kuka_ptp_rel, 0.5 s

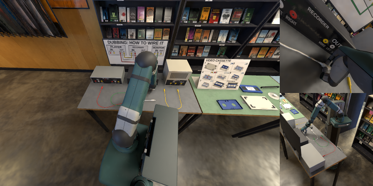R joints 97 43 112 -13 -6, 5 -554 -3, -7 -1 -100, -3 -100 1, 2, tips 17 33 106, 19 57 108, 6 44 72. Torso joints 665. Base. Head -75 52. Camera -40 100 750, 17 -60 -78, -96 -27 0

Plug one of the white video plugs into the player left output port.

PTP_REL {A1 -0.05, A2 -0.76, A3 0.31, A4 0.67, A5 -0.21}
GRIP(0.2)
SET_thumb({thumb_x 0.2, thumb_y 1.5, thumb_z -0.5})
SET_index({index_x 1.2, index_y -3.4, index_z -1.6})
SET_middle({middle_x 0.1, middle_y 0.2, middle_z -4.6})
